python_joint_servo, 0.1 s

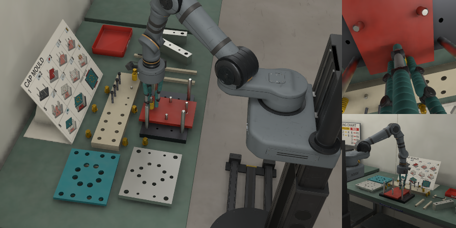R joints -1 33 54 110 -5 19 114, 512 -180 64, -1 0 -100, -50 87 1, 25. Torso joints 876. Base. Camera 278 1133 1304, 8 -71 -70, -99 -15 4
arm.servo_j([-0.024, 0.579, 0.942, 1.921, -0.092, 0.335, 1.984])
arm.gripper.move(0.025)
torso.move(0.876)
base.move(0.000, 0.000, 0.000)

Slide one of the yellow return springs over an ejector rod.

arm.servo_j([-0.025, 0.581, 0.942, 1.922, -0.091, 0.332, 1.984])
arm.gripper.move(0.032)
